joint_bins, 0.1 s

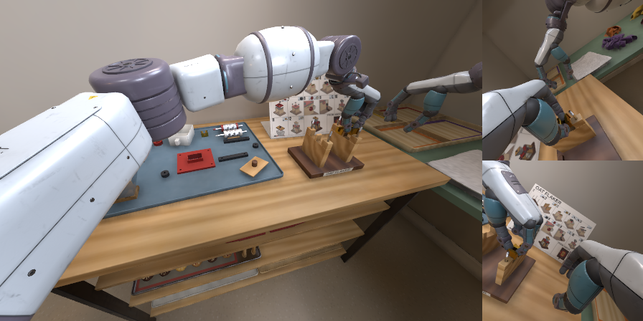R joints 111 88 -58 100 89 -63 7, 705 -590 166, 10 4 -99, 99 10 10, 47, tips 21 25 153, 30 91 154, 6 92 154. L joints 133 -6 -86 69 98 -51 -5, 718 -435 148, 4 -13 -99, -18 97 -13, 1, tips 22 -44 152, 24 -74 154, 9 -56 78. Torso joints 278. Camera 264 -9 398, 78 -8 -62, -11 -99 0

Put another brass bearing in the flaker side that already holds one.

128 128 128 128 128 128 128 99 128 128 128 128 128 128 128 128 128 128 128 128 128 128 128 128 0 128 128 128 128 128 128 128 128 128 128
